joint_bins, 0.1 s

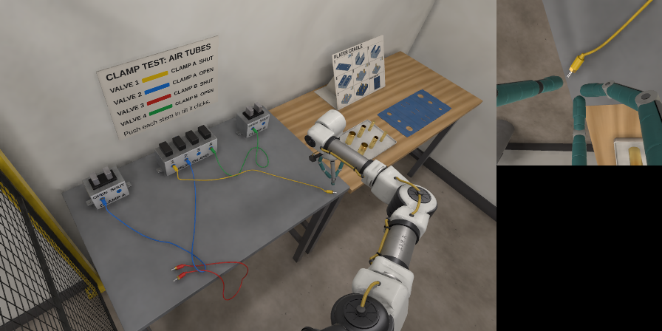R joints 63 75 -69 79 72 -95 44, 450 -711 954, -19 -22 -96, 76 -65 0, 17, tips 0 -28 200, 7 4 200, -7 4 200. Torso joints 430. Base. Camera 75 80 1955, 47 -42 -78, -59 -81 8

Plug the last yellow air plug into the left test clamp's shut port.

125 127 127 125 128 131 129 25 128 128 128 128 128 128 128 128 128 128 128 128 128
